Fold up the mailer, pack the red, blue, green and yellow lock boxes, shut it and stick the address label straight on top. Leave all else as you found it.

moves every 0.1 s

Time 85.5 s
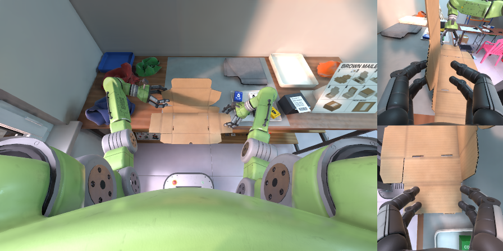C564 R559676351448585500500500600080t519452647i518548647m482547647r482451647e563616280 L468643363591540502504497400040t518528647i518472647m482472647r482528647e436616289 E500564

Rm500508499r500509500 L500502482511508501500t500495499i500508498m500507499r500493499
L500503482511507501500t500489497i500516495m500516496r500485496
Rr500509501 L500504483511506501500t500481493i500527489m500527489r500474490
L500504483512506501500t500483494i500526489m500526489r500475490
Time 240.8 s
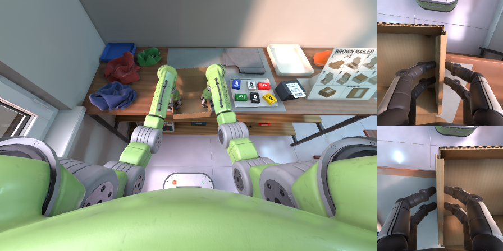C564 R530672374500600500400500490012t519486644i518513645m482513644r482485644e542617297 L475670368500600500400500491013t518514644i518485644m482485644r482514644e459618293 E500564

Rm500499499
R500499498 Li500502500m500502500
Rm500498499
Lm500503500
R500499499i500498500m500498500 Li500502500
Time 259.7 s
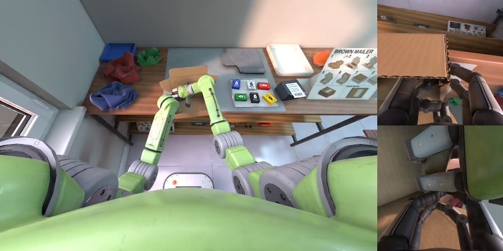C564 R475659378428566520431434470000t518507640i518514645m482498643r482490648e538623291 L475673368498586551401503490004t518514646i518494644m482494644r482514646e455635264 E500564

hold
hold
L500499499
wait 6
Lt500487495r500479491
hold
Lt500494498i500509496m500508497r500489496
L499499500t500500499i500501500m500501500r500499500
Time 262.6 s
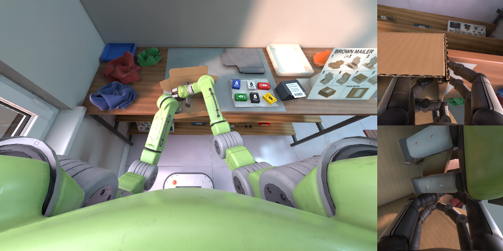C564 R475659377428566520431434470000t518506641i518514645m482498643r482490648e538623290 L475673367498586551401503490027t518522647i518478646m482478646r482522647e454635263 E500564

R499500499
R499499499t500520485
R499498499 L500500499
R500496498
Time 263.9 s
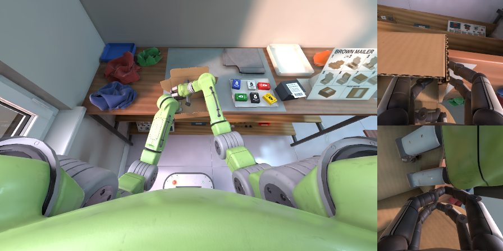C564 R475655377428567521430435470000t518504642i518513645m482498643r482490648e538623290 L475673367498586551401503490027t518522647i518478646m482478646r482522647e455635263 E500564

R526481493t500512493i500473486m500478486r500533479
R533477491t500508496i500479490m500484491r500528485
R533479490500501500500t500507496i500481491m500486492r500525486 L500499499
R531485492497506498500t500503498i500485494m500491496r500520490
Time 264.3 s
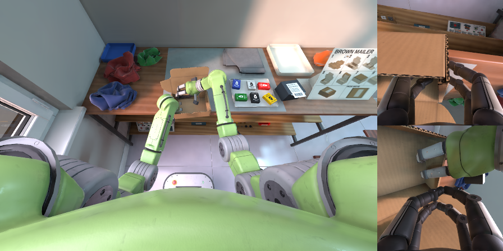C564 R486648374429567521430435470000t518502644i518512645m482498643r482490648e543623286 L475673367498586551401503490027t518522647i518478646m482478646r482522647e454635263 E500564

R530492494494511497500t500496501i500491498m500502500r500510495
R530496496493514496500t500488502i500499501m500512503r500500498
R529497496493515495500t500491502i500498501m500509503r500501498
R529496496494516495500t500490501i500503501m500510502r500496499 L499499499
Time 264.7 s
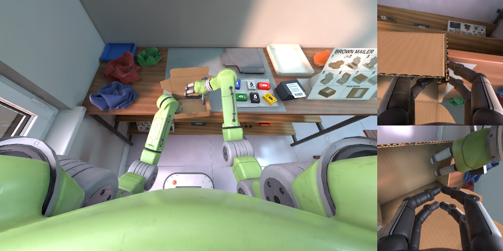C564 R500645372437573528423437490002t518492646i518510646m482507646r482491646e546622281 L475673367498586551401503490027t518522647i518478646m482478646r482522647e454635263 E500564

R529497495494516496500t500496501i500502501m500505501r500497500
R529497495493515496500t500495500i500505500m500506500r500494500
R529497496493515495500i500503500m500503500r500497500 Lt500497500i500503500m500502500r500497500
R529496496493515495500t500495500i500505500m500505500r500495500 Lt500495500i500505500m500505500r500495500
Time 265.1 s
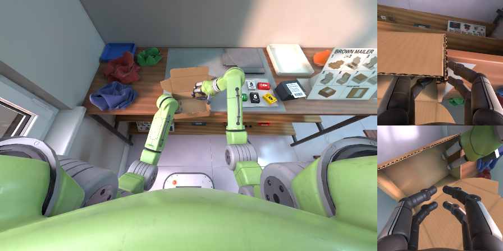C564 R513644371449579534420442514012t518486646i518514647m482513646r482486646e547622278 L474673367498586551401503490027t518521647i518478646m482479646r482522647e454635263 E500564

R529497496494515495500t500498500i500503500m500503500r500497500 Lr500495500
R529497496494515496500t500496500i500504500m500505500r500496500 Lt500495500i500505500m500505500r500495500
R529497496493516496500m500503500 Lt500495500i500505500m500505500r500495500
R529497496493516495500t500496500i500504500m500504500r500496500 Lt500495500i500505500m500505500r500495500
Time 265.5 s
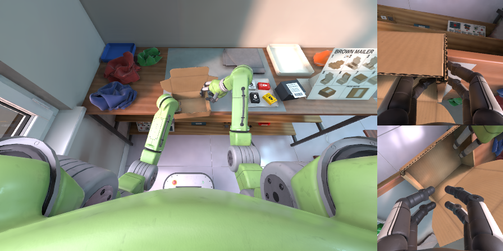C564 R525643370462585536422449537020t518482646i518518647m482518647r482482646e549620276 L474673367498586551401503490015t518515647i518484647m482484646r482516647e454635263 E500564

R528497496493515495500 Lt500495500i500505500m500505500r500495500
R530499497493515495500t500496500i500504500m500504500r500495500 Lt500495500i500505500m500505500r500494500
R531500499493516495500r500497500 Lt500499500i500505500m500505500r500494500
R532501500493517495500t500495500i500505500m500505500r500495500 Lt500498499i500502499m500501499r500498499
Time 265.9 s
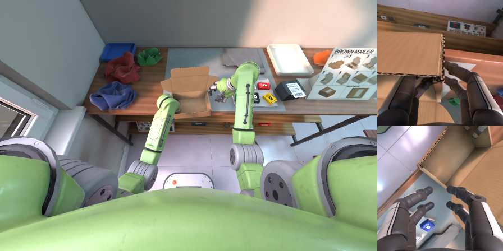C564 R538642369476591535430459559028t518478646i518521647m482521647r482478646e550617277 L474673367498586551401503490007t518511647i518488647m482488647r482511647e454635263 E500564

R532501500493517495500t500498500i500503500m500503500r500497500 Lt500495498i500506497m500506497r500494497
R532501500493517495500t500495500i500505500m500505500r500495500 Lt500493497i500508496m500508496r500491495
R532501501493516495500t500498500i500503500m500503500r500497500
R531501501494516495500t500495500i500505500m500505500r500495500 Lm500508497r500492497
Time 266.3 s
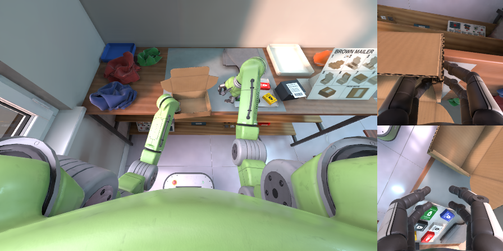C564 R552643370490595529445470578037t518474646i518526647m482526647r482474647e552614281 L474673367498586551401503490005t518510646i518489646m482489646r482510646e454635263 E500564

R531501500494516495500t500498500i500503500m500503500r500498500
R532501500493517495500t500495500i500505500m500505500r500495500
R532501500493517495500t500498500i500503500m500503500r500498500
R532501501493517495500t500495500i500505500m500505500r500494500
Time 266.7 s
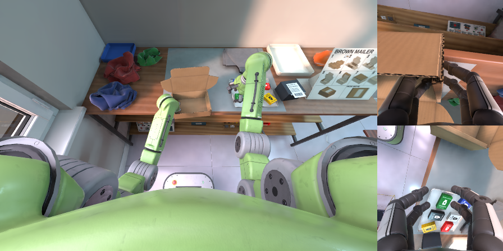C564 R566644370502598520464482591045t518469646i518531647m482531647r482470647e554610286 L474673367498586551401503490005t518510646i518489646m482489646r482510646e454635263 E500564

R532501500493516495500t500498500i500502500m500502500r500497500
R531501500493516495500t500494500i500505500m500505500r500494500
R531501500494516495500t500498500i500503500m500503500r500498500
R531501501494517495500t500494500i500506500m500506500r500495500
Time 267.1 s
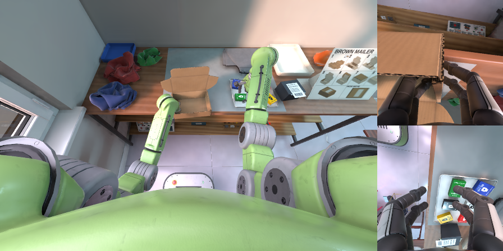C564 R580645371512599508485493599054t518465646i518535647m482535647r482465647e558605292 L474673367498586551401503490005t518510646i518489646m482489646r482510646e454635263 E500564

R530501500494516495500r500496500
R519500499496509496500
R507499499499503498500
hold
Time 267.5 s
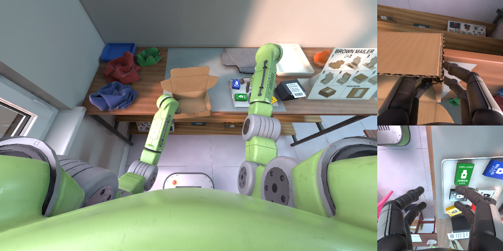C564 R589646371517599500500500600062t518461646i518538647m482538647r482462647e560601297 L474673367498586551401503490005t518510646i518489646m482489646r482510646e454635262 E500564

hold
hold
hold
R498500499
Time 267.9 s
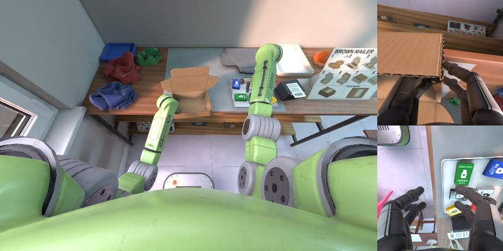C564 R589646371517598500500500600062t518461646i518539647m482539647r482461647e560601297 L474673367498586551401503490005t518510646i518489646m482489646r482510646e454635263 E500564

Re500510505
Re501510505
hold
Re500504504
Re500504504
Re500504504
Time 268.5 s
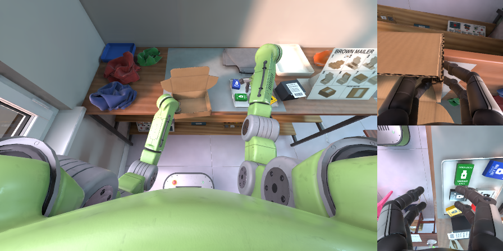C564 R588646371517598500500500600062t518461646i518539647m482539647r482461647e560603297 L474673367498586551401503490005t518510646i518489646m482489646r482510646e454635263 E500564

Re500504504
L499499502
L499499507500501500500
L499500511
L500500512501502500500
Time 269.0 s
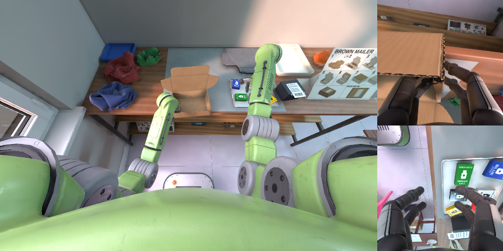C564 R588646371517598500500500600062t518461646i518539647m482539647r482461647e560603297 L474673370498586551400503491005t518510646i518489646m482489646r482510646e455634265 E500564

L500499512
L499499511500502500500
L499499512
L499499512500502499500
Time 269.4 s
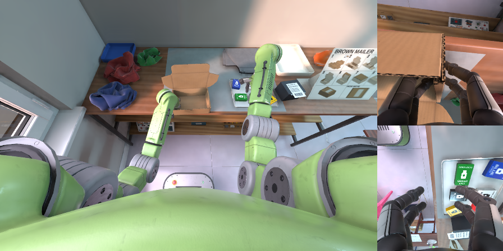C564 R588646371517598500500500600062t518461646i518539647m482539647r482461647e560603297 L474673375499586551400503494005t518510646i518489646m482488646r482510646e455633270 E500564

L500499512
L500499512501502500500
L499499512
L499499512500501500500
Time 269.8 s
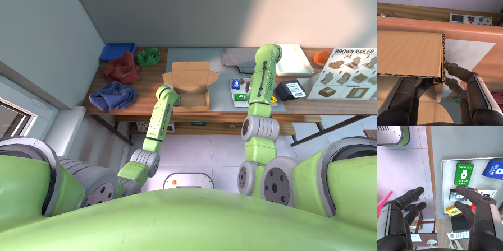C564 R588646371517598500500500600062t518461646i518539647m482539647r482461647e560603297 L474673381501586551400503497005t518510646i518489646m482488646r482510646e456632274 E500564

L499499512500502500500
L499499512
L499499512500501500500
L499499511500502500500
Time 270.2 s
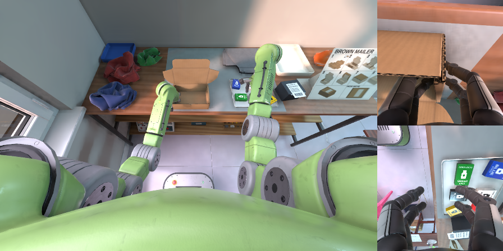C564 R588646371517598500500500600062t518461646i518539647m482539647r482461647e560603297 L474673386502586551400503499005t518510646i518489646m482488646r482510646e457630280 E500564

L499499508
L500499504
hold
hold
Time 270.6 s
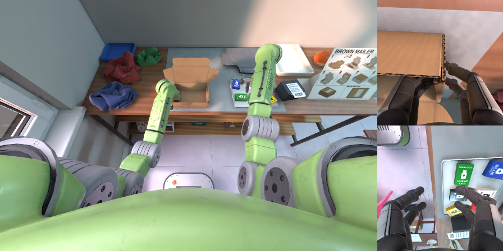C564 R588646371517598500500500600062t518461646i518539647m482539647r482461647e560603297 L474673389503586551400503501005t518510646i518489646m482489646r482510646e457630282 E500564

hold
Lt500497499i500504499m500504499r500496499
Lt500501500i500501500m500501500r500499500
Li500499500m500499500r500501500
Lt500502500i500498500m500498500r500502500
L499500499t500502500i500498500m500498500r500502500
Li500498500m500498500
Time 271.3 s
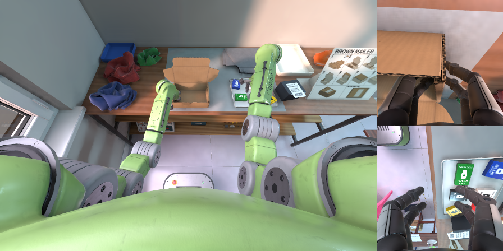C564 R588646371517598500500500600062t518461646i518539647m482539647r482461647e560603297 L474673389503586551400503500010t518513647i518487647m482486647r482512647e457630282 E500564

hold
hold
Lt500505500i500495500m500496500r500506500
Lt500507500i500493500m500494500r500508500
hold
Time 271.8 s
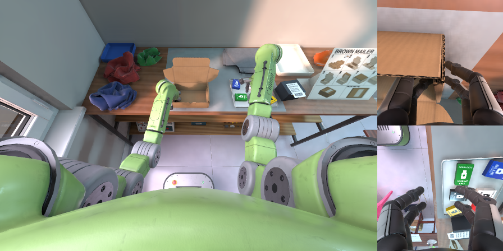C564 R588646371517598500500500600062t518461646i518539647m482539647r482461647e560603297 L474673389503586551400503500019t518518647i518483647m482483647r482516647e457630282 E500564

hold
hold
hold
L500492498
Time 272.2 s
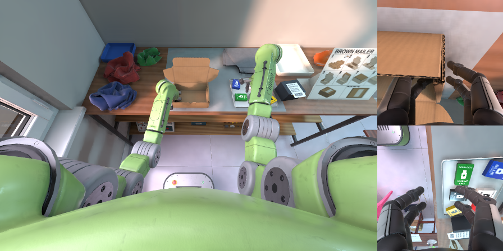C564 R588646371517598500500500600062t518461646i518539647m482539647r482461647e560603297 L474673389503586551400503500026t518521647i518479647m482479647r482521647e457630282 E500564

L499480497
L499471497
L499469497
L500468497
